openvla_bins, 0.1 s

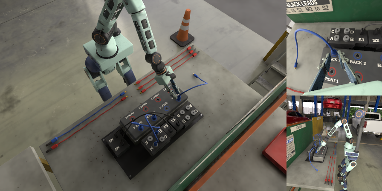R 195 -12 1142, 51 66 56, -50 75 -43, 29. Base. Camera 1161, -1 -50 -87

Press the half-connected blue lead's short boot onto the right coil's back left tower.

123 122 124 128 128 128 54 128 128 128
